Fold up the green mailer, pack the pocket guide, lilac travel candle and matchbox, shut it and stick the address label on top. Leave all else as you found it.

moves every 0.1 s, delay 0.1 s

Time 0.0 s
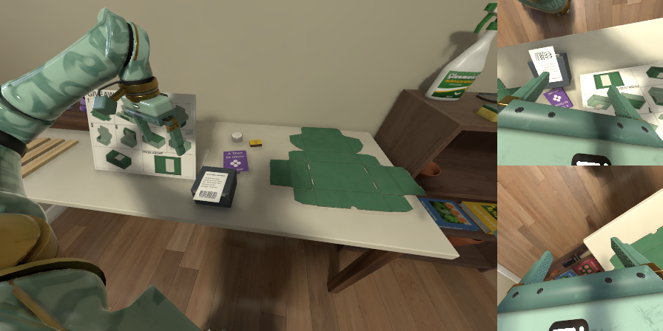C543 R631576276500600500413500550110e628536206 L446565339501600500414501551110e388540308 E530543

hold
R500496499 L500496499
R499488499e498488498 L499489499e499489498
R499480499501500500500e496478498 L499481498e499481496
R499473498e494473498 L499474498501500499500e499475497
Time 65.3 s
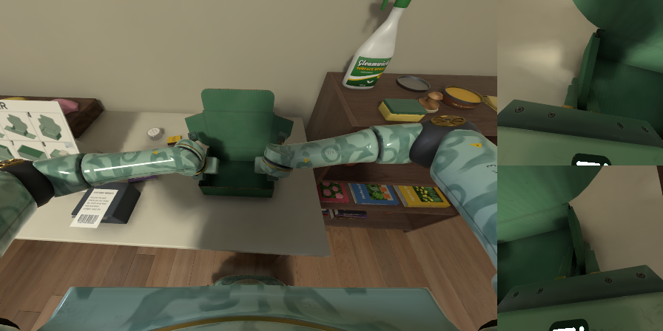C554 R520626337502588547600500495015e586555302 L463630338501590544600501495009e396567288 E500554

R504507499e502502499
R503510499e499503500
R503514500500500499500e497504500
R502516500e496506500
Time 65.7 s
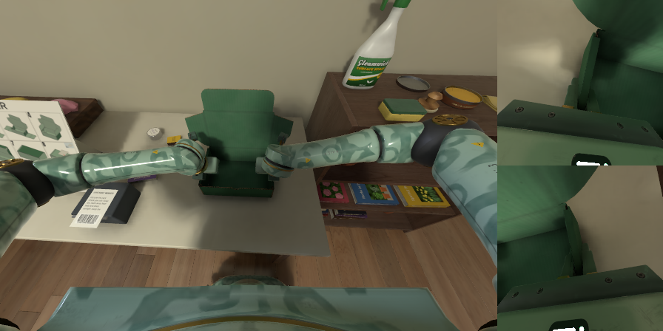C554 R520626337502588547600500495009e587554302 L463630338501590543600501495009e396567288 E500554

R501518499501500500497e496508499
R501521499e496510499
R502524499e495511499
R501523499501500499505e495509500
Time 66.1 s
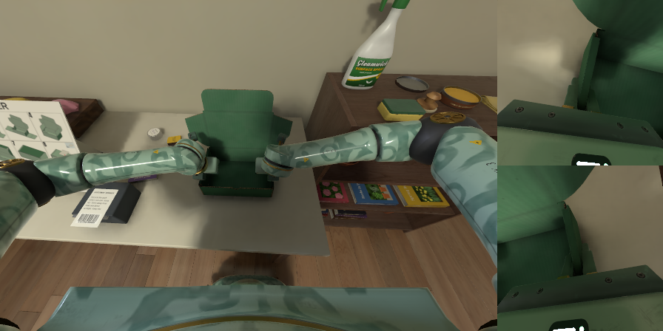C554 R520628337502589546600500495010e586554303 L462630339501590543600501496009e396567288 E500554

R500501501500500500490 L500501501500500500500
hold
R500500503503500500514
R500500501
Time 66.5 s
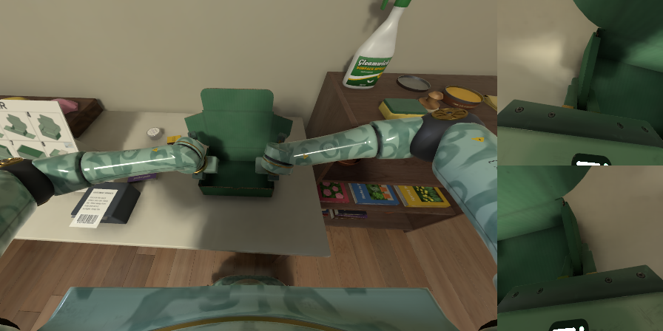C555 R520628336502591542600500496009e585552302 L462630338501591541600501496010e396567288 E500554

R500501501502501500490 L500501501
R500501501501501500486
R500501501502500500495
R500502501504501500497
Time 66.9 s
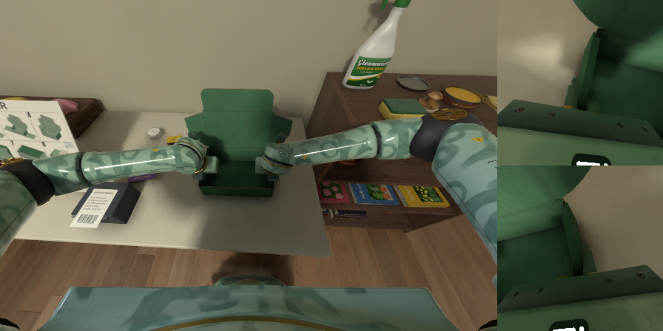C555 R520628336502591542600500495010e585552303 L462630338501591541600501496009e396567288 E500554

R500503501506501500500
R500504501e496500501
R500505501504501500500
hold
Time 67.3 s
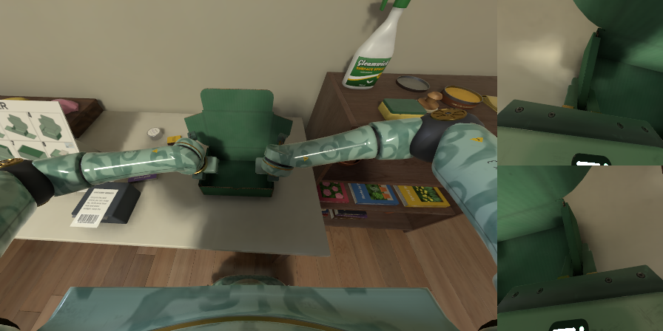C554 R520628337502589545600500495009e585552303 L462630338501591542600501496009e396567288 E500554

hold
R494504499e490499503 L494502499
R488504496e482496506 L487503496
R481504494e478499506 L480503493
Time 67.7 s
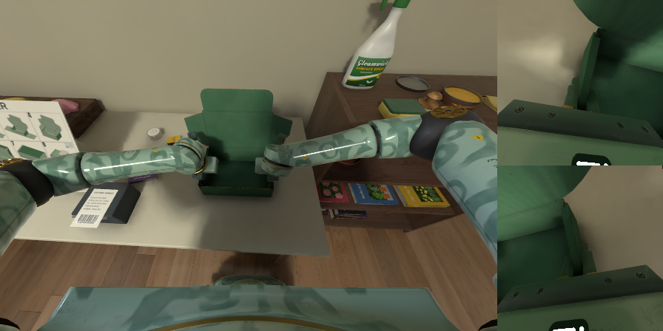C554 R519628337502590544600500495009e583551304 L461630338501591542600501496009e395567288 E500554

R477505493e476504505 L476504491
R476504493e473501505 L475504492
R477504493e472498505 L475503493
R482504495e477499504 L480503495
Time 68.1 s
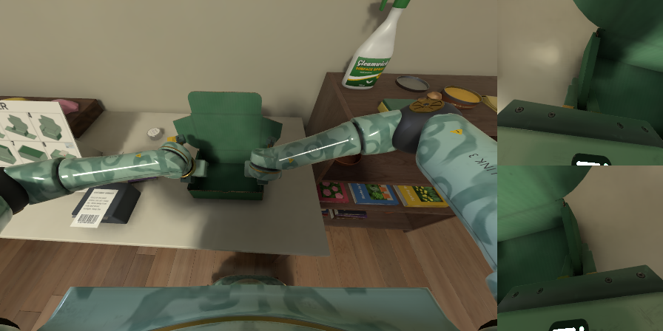C554 R511628333502590544600500495009e575549306 L453630335501591542600500496009e388565282 E500554

R488505497 L486503497
R495505500
L496503501
R499504501
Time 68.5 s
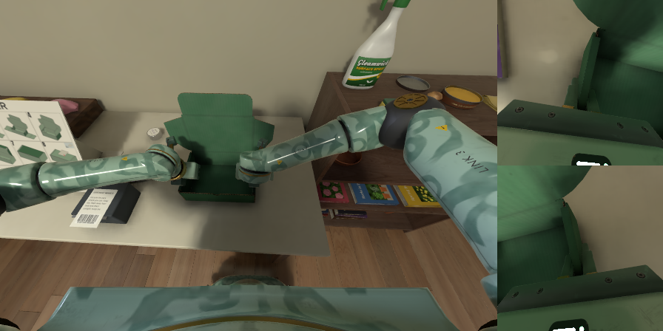C554 R505628332502590544600500495009e569548307 L448630333501591541600500496009e384563279 E500554

hold
R499504501505501500517 L497503501501500500517
hold
hold
hold
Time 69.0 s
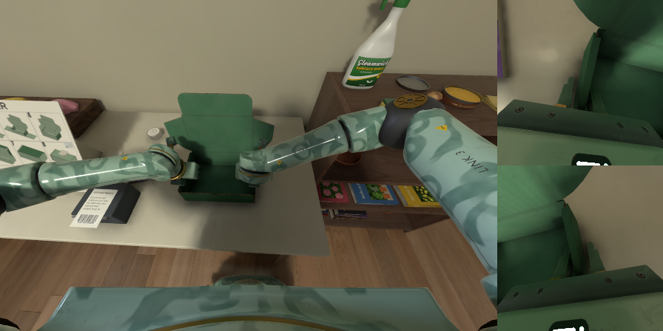C554 R505628332501589545600501495026e569548307 L447630333501591541600501496026e384563279 E500554

R499504500504501499510 L499500501502500500510
R499495500 L499492500
R499483499503501499507 L499481498502501500507
R498469493 L500468492
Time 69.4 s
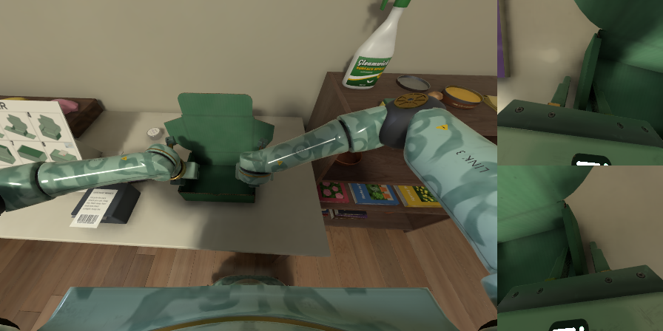C555 R505627331502589545600501495036e569547307 L447629333500591541600501496036e384563278 E500554

R499462484502501500507 L499463487500500499515
R506459478499502501500 L492462487496498499500
R517462475496503503503 L483467493492496500526
R536473475491505506500 L469484505485493500500
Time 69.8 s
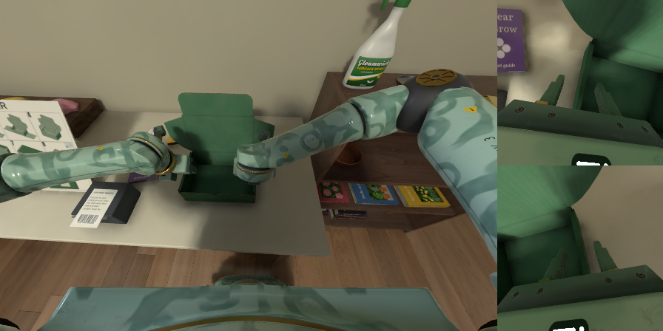C555 R505615327502588547600501494050e571537307 L446616329501591542600500496058e380556276 E500554

R553486475486507508500 L458501517478490499526
R559494477484508509500e578502468 L454509521475488498500
R559497478484509510504e575504458 L457508519477488498500
R558497476484509510500e572504449 L472504511486493499500
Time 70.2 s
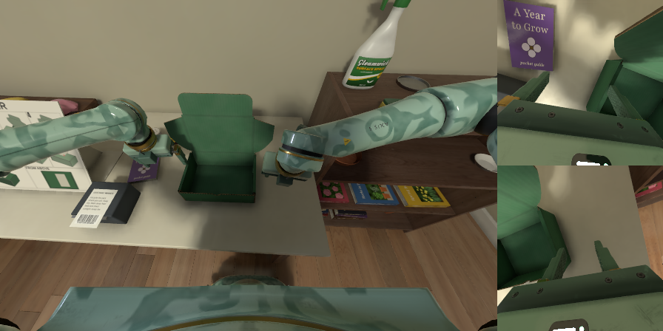C555 R525605316496595531598510483053e597535299 L429613334499599513599500510110e378550276 E500554

R557497475483508510503e564504442
R555496477484508510500e554503438
R549495481485508509500
R531497488490505506500 L500501500
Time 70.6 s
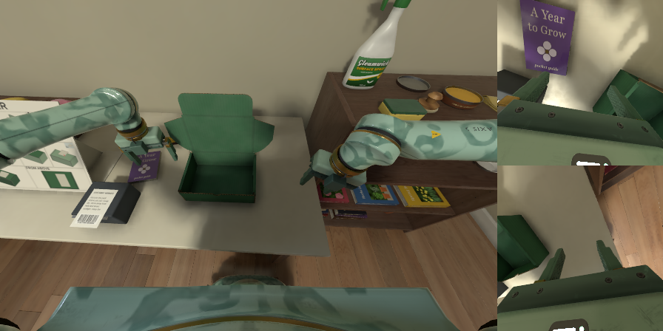C555 R550603307484598510593519468060e625536275 L422614337500600501599500516110e379549279 E500554

R512498495
hold
hold
hold
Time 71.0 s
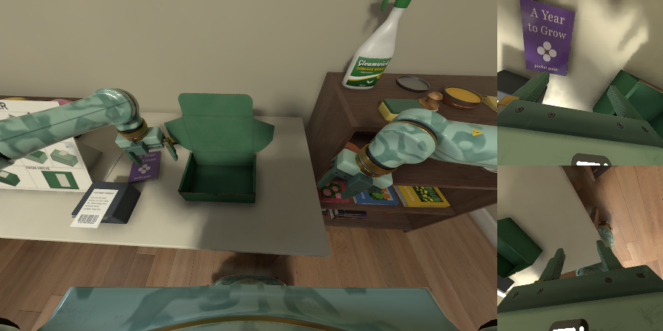C555 R558603304479598502590521462060e631537265 L422614337499600501599501516110e380549279 E500554

hold
R500500500
B502504500
B506516500
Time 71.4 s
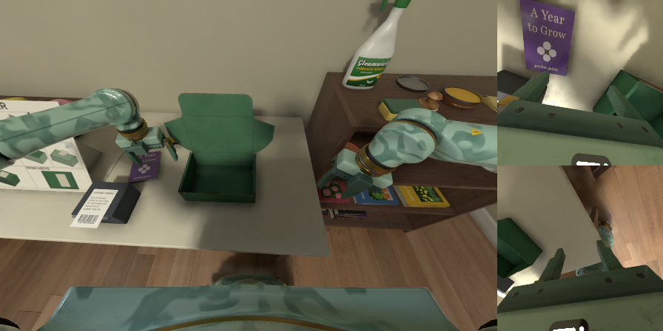C555 R558603304479598502590521462060e631537265 L422614337499600501599501516110e380549279 E500554

B511530500
B514539501
B515540501
B513533501
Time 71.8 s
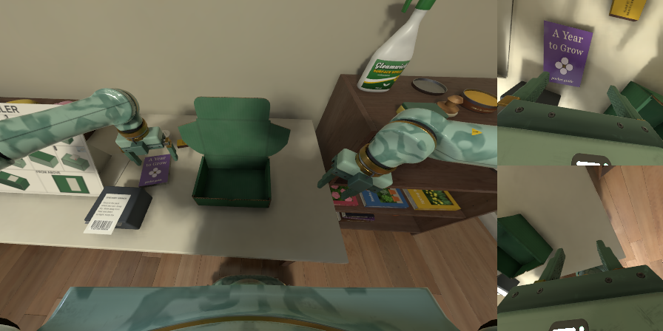C555 R558603304479598502590520462060e634537264 L422614337499600501599501516110e383549278 E500554

B507519500
hold
hold
hold
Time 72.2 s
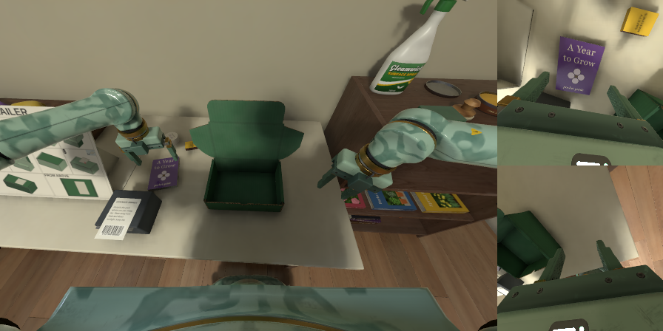C555 R558603304479598502590520462060e631537266 L422614337499600501599501516110e380550279 E500554

hold
hold
hold
L500501499
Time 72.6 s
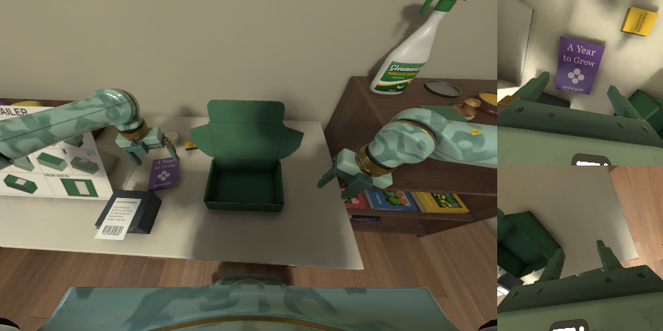C555 R558603304479598502590520462060e631537265 L422614337499600501599501516110e380549279 E500554

L498512500
L496522500499500500500
L497526499
L498523499
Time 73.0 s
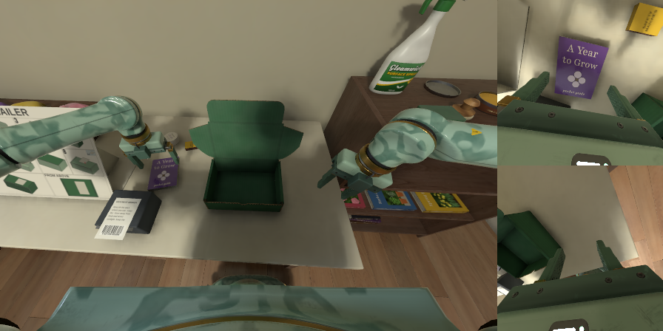C555 R558603304479598502590521462060e631537265 L421620337499600500599501516110e380552279 E500554

L499514499
hold
hold
hold
hold
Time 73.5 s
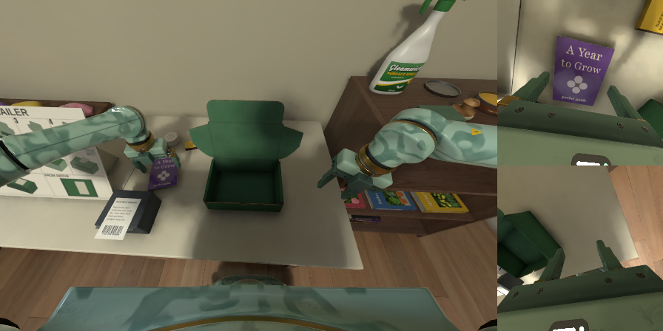C555 R558603304479598502590521462060e631537265 L421626337499600500599501516110e381555279 E500554

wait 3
L499501500500499500500
L498503501
L498508501
L499512500
L499513499500500500500
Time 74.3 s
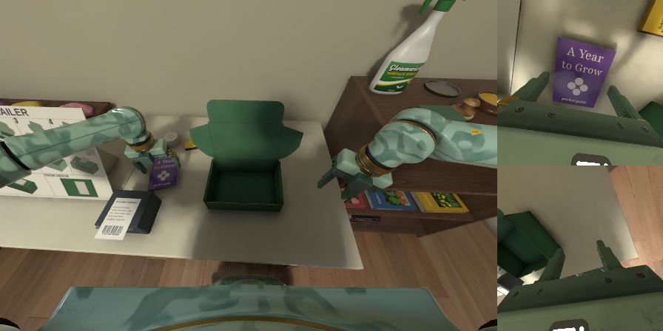C555 R558603304479598502590521462060e631537265 L420627337499600500599501517110e381556279 E500554

L500512499
L500508499
L500503500
L500501500
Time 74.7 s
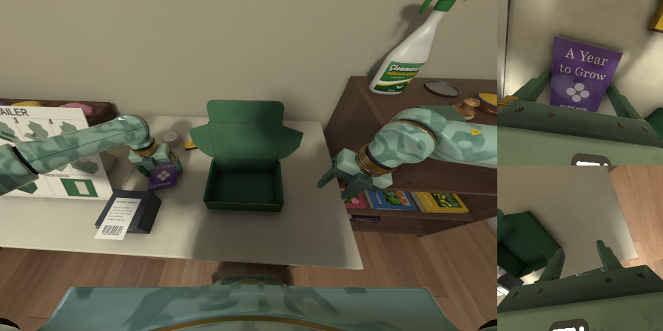C555 R558603304479598502590521462060e631537265 L420632337499600500599501517110e382558279 E500554

hold
hold
L500499500500500500482
hold
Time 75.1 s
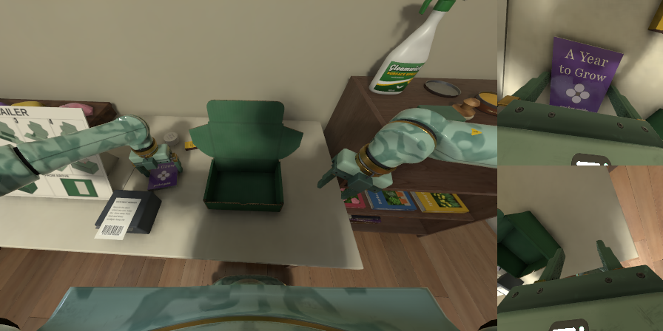C555 R558603304479598502590521462060e631537265 L420633337499600500599501517110e382558279 E500554

hold
hold
L500498499
L500493499500500500490
L501485499
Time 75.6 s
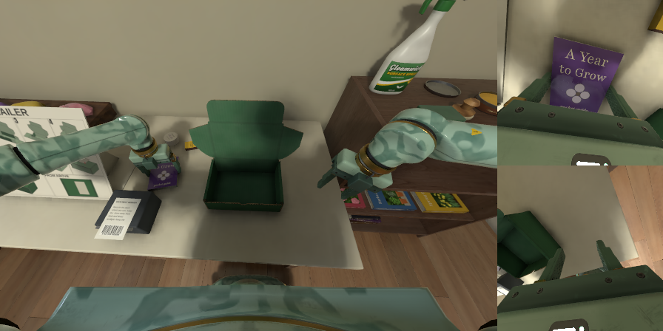C555 R558603304479598502590521462060e631537265 L420632337499600500599501517099e382558279 E500554

L501472499
L500462499
L499459498
L499461498
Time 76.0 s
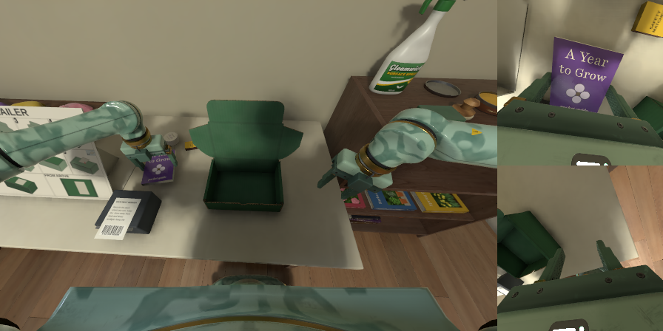C555 R558603304479598502590521462060e631537265 L420620337499600500599501517099e380553278 E500554

L500475499
L500490501
L500498501
hold
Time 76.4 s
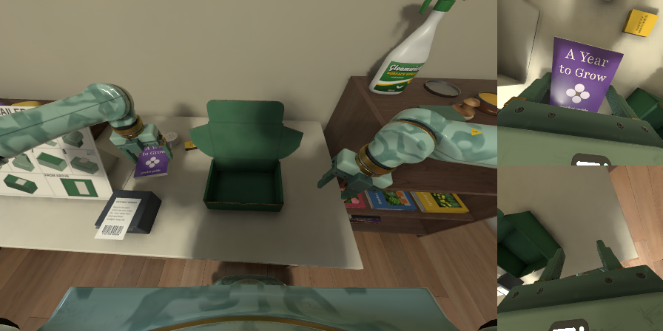C555 R558603304479598502590521462060e631537265 L420611337499600500599501517099e379549278 E500554

hold
L524496488500485500500
L547493477500471500500
L557492472500466500500e513491517
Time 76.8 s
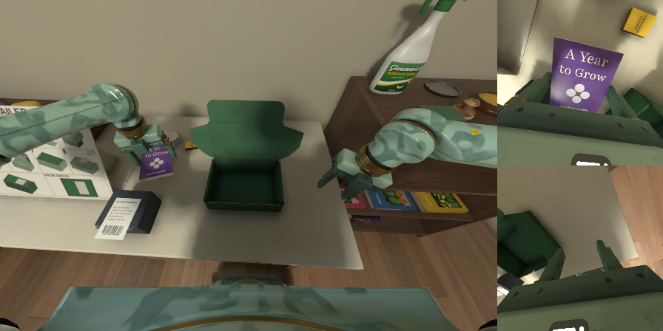C555 R558603304479598502590520462060e631537265 L427610333499600500595501532099e380548278 E500554

L558493473500465499500e519491522
L557495477499465499500e524492526
L558496480499465499500
L561498487500465500500
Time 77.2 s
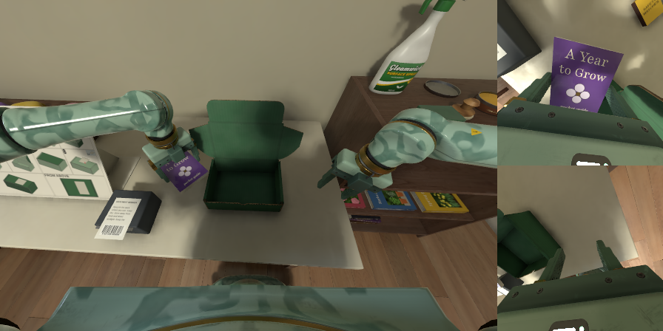C555 R558603304479598502590520462060e631536265 L451608323500600500566500575099e387545287 E500554

L563499492500466500500
L562499495500467499500
L559499496500470499500
L552499498500478499500
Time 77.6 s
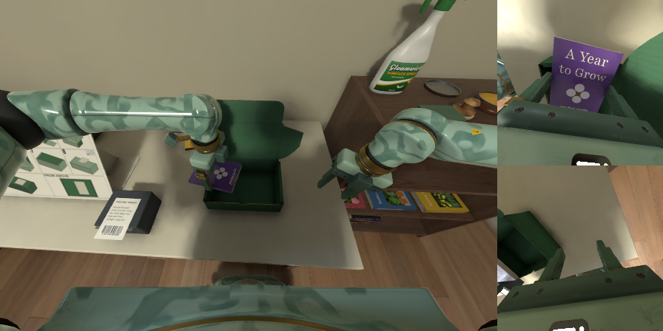C555 R558603304479598502590520462060e631536265 L478608319500600500522500598099e407542301 E500554

L546501499500486499500
L535511499
L523522499
L511530499
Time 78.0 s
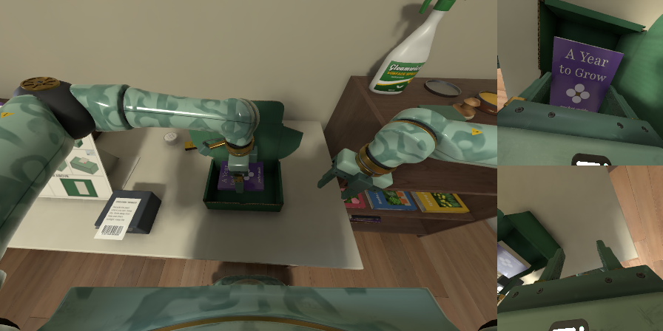C555 R558603304479598502590520462060e630537265 L496611319500600499505501600099e425541307 E500554

L502534500
L499537500
L499536499
L498526499
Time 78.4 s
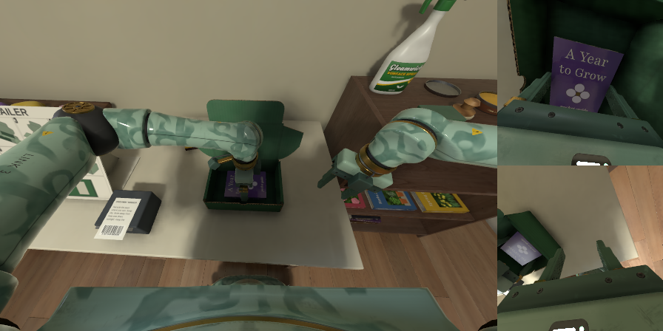C555 R558602304479598502590520462060e631537265 L498626318500600499505501600099e429551306 E500554

L498515500501500500514
L499506500500500500509
L500500500500500500500
L500492500
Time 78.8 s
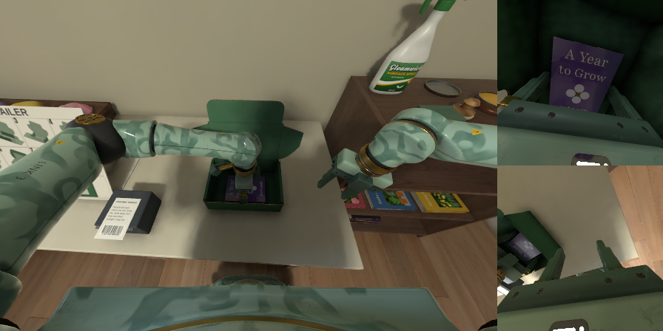C555 R558602304479598502590521462060e631537265 L497632318500600499505501600108e430557305 E500554

L499483499
L500469500
L501458501
L500455501
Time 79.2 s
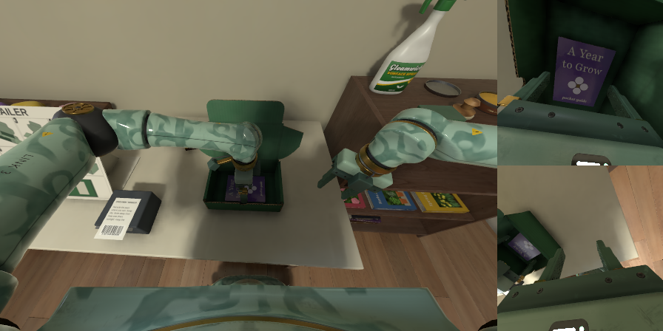C555 R558603304479598502590521462060e631537265 L498625318501600500505500600108e429552306 E500554

L500459499
L500473499
L500490500
hold
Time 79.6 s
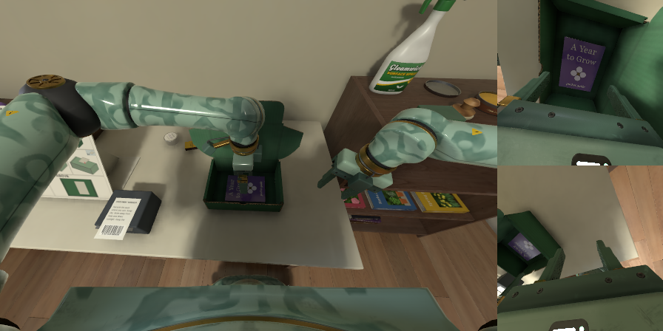C555 R558603304479598502590521462060e631537265 L498608319501600500505500600108e428541308 E500554

L500499500
hold
hold
L472497497500502500500
